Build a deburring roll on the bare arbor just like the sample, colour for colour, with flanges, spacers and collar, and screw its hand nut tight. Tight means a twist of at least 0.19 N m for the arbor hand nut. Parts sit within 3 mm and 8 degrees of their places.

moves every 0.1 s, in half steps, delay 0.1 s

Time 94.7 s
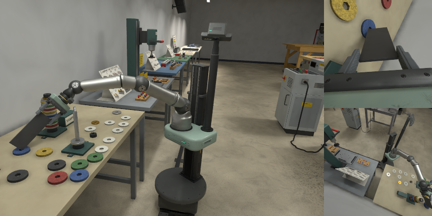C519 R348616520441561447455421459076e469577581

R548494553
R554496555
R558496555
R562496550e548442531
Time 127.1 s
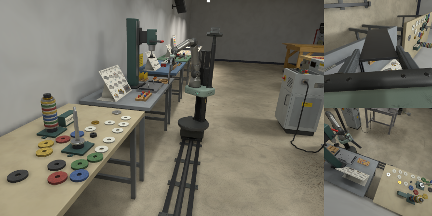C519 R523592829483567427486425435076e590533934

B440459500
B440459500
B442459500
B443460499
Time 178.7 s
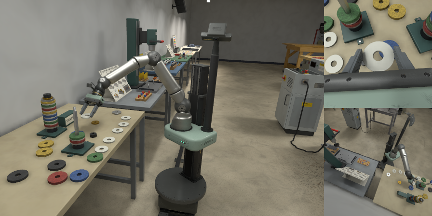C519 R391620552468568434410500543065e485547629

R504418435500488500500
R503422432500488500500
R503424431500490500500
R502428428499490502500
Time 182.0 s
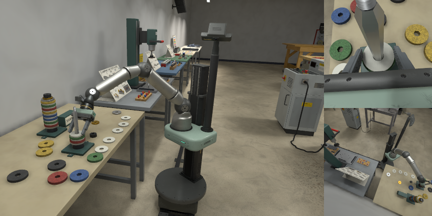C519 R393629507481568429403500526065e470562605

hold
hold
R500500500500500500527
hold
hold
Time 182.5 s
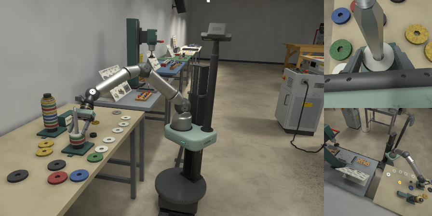C519 R393629507481568429403500526079e470562605

hold
R501500503
R502494511
R501486526
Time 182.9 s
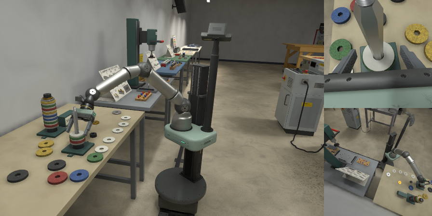C519 R393629508481568429403500526092e470562606

R496488548500498500500
R489494567
R480502580500498500500
R474510584500496500500
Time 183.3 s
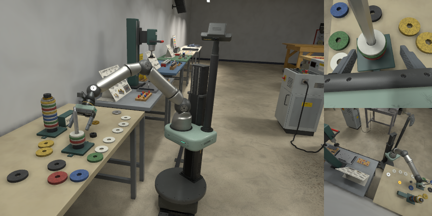C519 R392627520481568429403500525092e471559612

R470520589501496498500
R468524588e481516555
R467528586500498500500
R467532584500496500500
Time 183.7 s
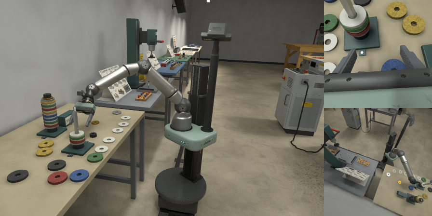C519 R385631539483568429403500523092e468561624

R475534565
R480532546
R489518522
R497506507
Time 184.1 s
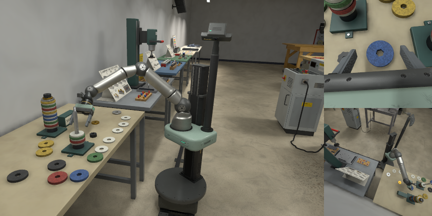C519 R379638552484568429402500522092e464565632

hold
hold
R496514483
R493530469
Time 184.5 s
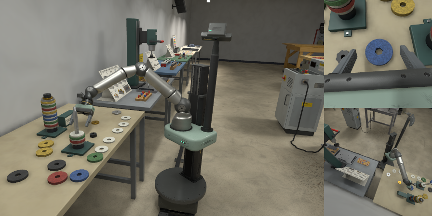C519 R379638552484568429402500522092e464566632

R491542473
R496542483
R498534493
R501524498
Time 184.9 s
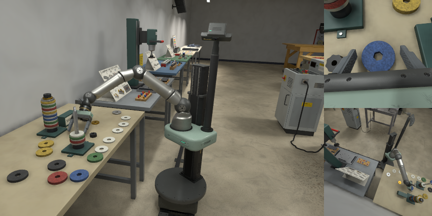C519 R378647547484568429402500522092e460571629

R500510500
hold
R500500500
hold
R500500500500500500460
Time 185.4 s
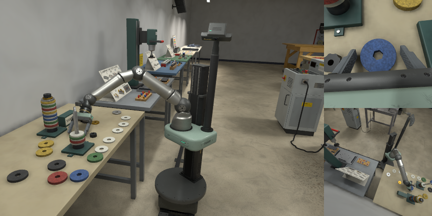C519 R378649547484568429402500522092e459572629

R500500500500500500460
R500500500500500500460
R500500500500500500490
R500498500500500500490
R501486498500500500490
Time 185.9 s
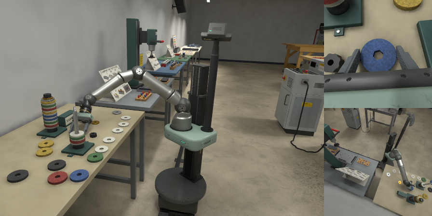C519 R378649547484568429402500522075e459572629

R501470496
R504450491
R506432485500502500500
R508414479500504500500
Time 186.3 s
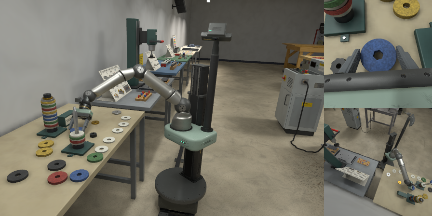C519 R378641545484568429402500522075e461569628

R510404474500506500500
R513400466500508500500e537460478
R514402465500508500500
R514404463500508500500
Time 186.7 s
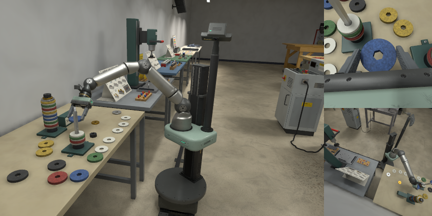C519 R381620539480568430404500527075e469560623

R517406457500508500500
R519408452500510500500
R520412448500510500500
R524418438499508502500
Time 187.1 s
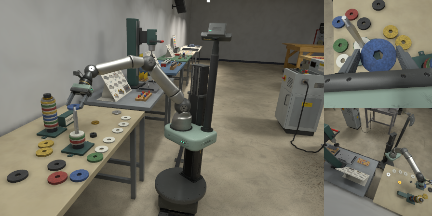C519 R385599529476568431406500534075e477554616

R527430431499508502500
R529454430500506500500
R528482434500504500500
R519506452
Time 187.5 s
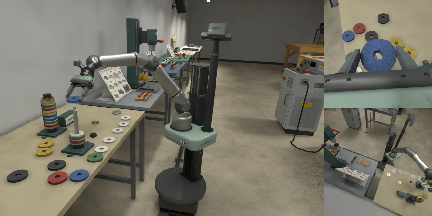C519 R391586514472568433408500538075e482551606

R512518470
R502516488
R501506496
hold
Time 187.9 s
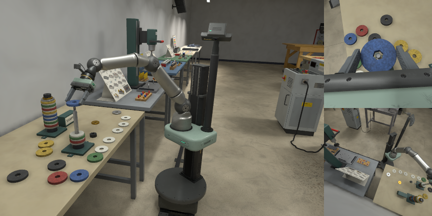C519 R393589508471568433408500539075e482552602

hold
R498506495500502500500
R497514492
R498516495
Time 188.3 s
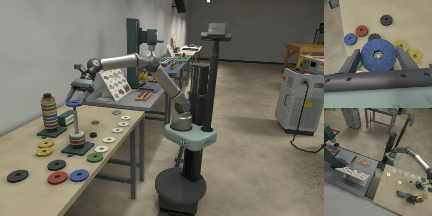C519 R393589508471568433408500540075e483552602

R498516499
R500520500
R500528500e493502508
R500536500
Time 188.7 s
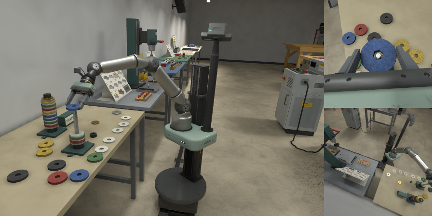C519 R393594507471568433408500540075e482552602

R500546500
R500558500
R500572500
R501584498
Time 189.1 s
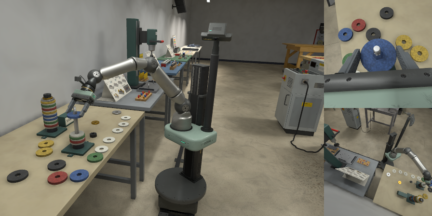C519 R393605507471568433408500540075e480553603

R500584500
R500570500
R500556500
R500536500
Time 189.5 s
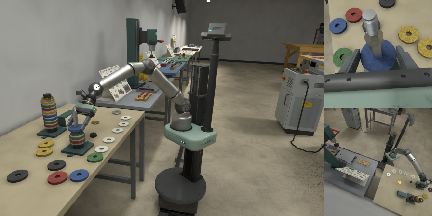C519 R393622507471568433408500540075e476557604

R500524500
hold
R500502500
hold
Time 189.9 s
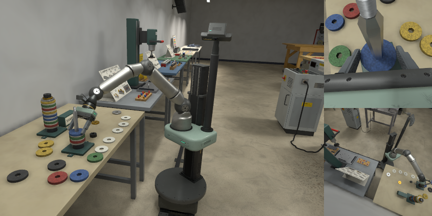C519 R393627507471568433408500540075e474558604

hold
R500500500500500500513
hold
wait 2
R504494506
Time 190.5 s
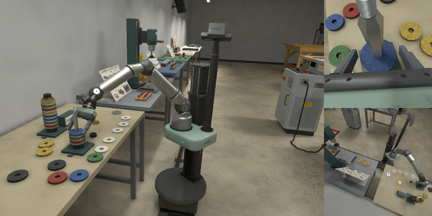C519 R393627507471568433408500540088e474558604

R511484517
R523476530e520474531
R539470543
R556472554500498500500
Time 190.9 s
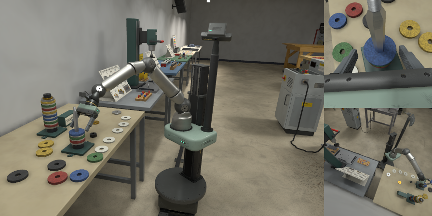C519 R397623512471568433408500540088e477555608

R572484562500496500500
R580504565501494498500
R583524562501494498500
R578544558e530482561
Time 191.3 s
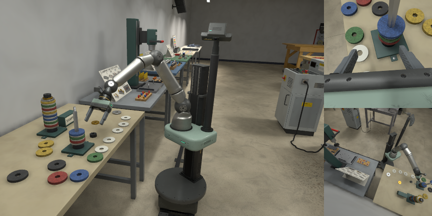C519 R413621526473568432407500537088e488545620

R571560553500496500500
R559566542500494500500
R542562529
R526544516501498498500
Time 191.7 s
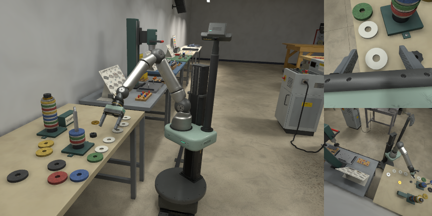C519 R427634537474568431406499535088e491543634

hold
R502502501
hold
hold
R493514484
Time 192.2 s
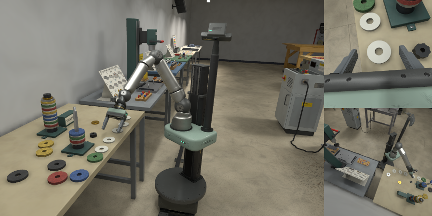C519 R429638538475568431406500534088e489545637

R488530470
R487542472
R494544483
R497536492
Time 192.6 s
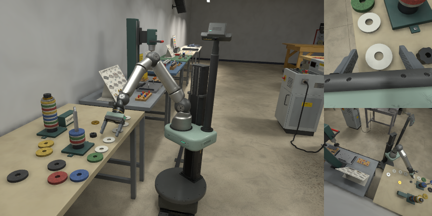C519 R428644533475568431406500534088e482549634

R499522497
R500510500
hold
hold
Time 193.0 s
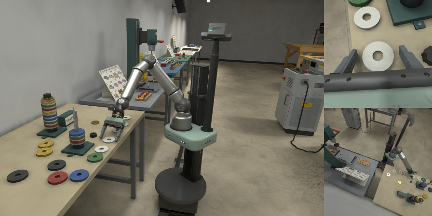C519 R427649532475568431406500534088e477553635

hold
R500500500500500500460
R500500500500500500460
R500500500500500500460
R500500500500500500490
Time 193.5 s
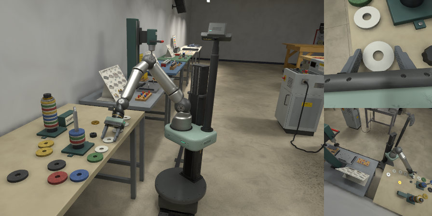C519 R427649532475568431406500534067e477553635

R500492500500500500490
R498480499500500500490
R494462498
R490442494
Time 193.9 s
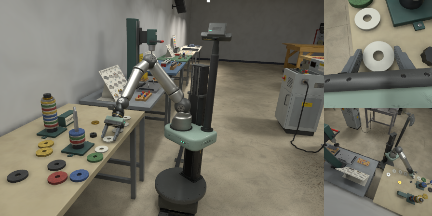C519 R427647532475568431406500534067e478552634

R485422490500498500500
R479408483
R473402481500496500500e547472467
R472400478500496500500e532482474
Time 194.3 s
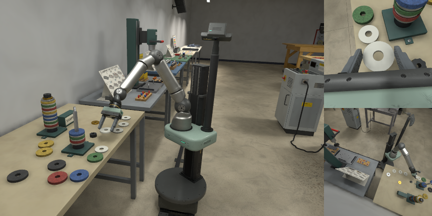C519 R423631530476568431406500533067e490544627

R468402477500496500500
R465404474500496500500
R460408471500496500500
R456410470499496502500
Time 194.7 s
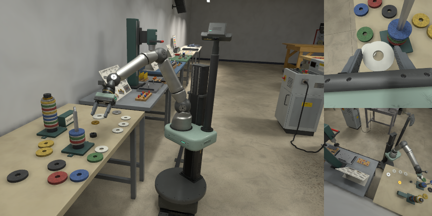C519 R417609525478569430405500530067e495541621

R449416465499496502500
R441422458
R438442455498498499500
R438468455
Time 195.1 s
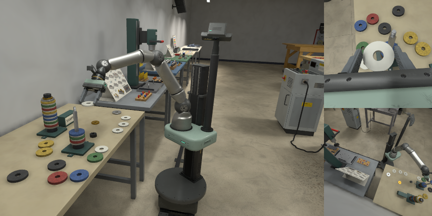C519 R405590517480569430404500527067e488545614

R445496464499498502500
R464516475
R481516488
R493508495
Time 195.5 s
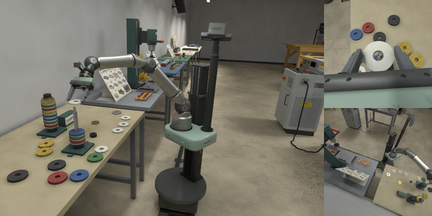C519 R394588509481569430403500525067e477555605

hold
hold
R500506496
R499512491
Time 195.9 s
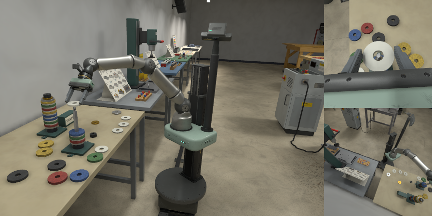C519 R393589508481568429403500526067e476556604

R498516493
R501518498
R500526500e494504510
R500534500
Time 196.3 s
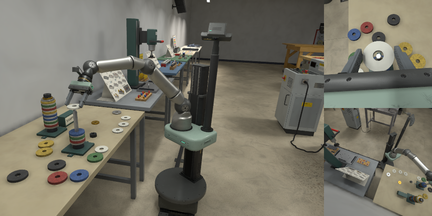C519 R393593507481568429403500526067e476557604

R499548502
R500562500
R500580500
R500590500
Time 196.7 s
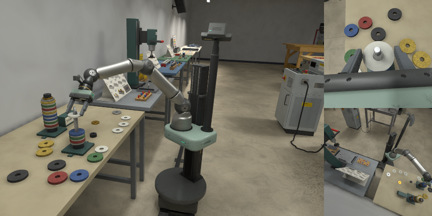C519 R393605507481568429403500526067e474558606

R500582500
R500566500
R500542500
R499526502
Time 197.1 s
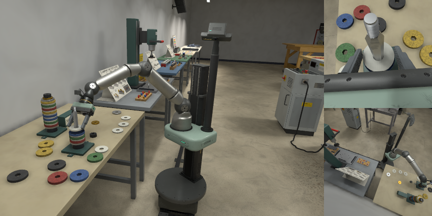C519 R393621507481568429403500526067e471561607

hold
R500502500
hold
R500500500
R500500500500500500519
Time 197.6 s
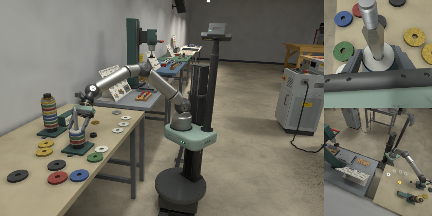C519 R393624507481568429403500526067e470562607

hold
hold
hold
R501498503
R506490511
